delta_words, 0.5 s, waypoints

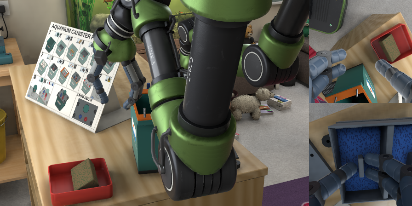R 99 576 1382, -1 100 -5, 12 -5 -99, 10, tips 0 -13 144, 12 14 146, -12 13 147. L -86 382 893, -1 100 0, -93 0 36, 40, tips 0 30 146, 12 -28 146, -12 -28 147. Base. Camera 672, -1 40 92, 100 2 0

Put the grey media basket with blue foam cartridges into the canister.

R right 9 up 40 near 16 cw 1 open 3t500499500i500500500m500501500 L right 0 open 1t500500500i500499500m500499500 B500500500
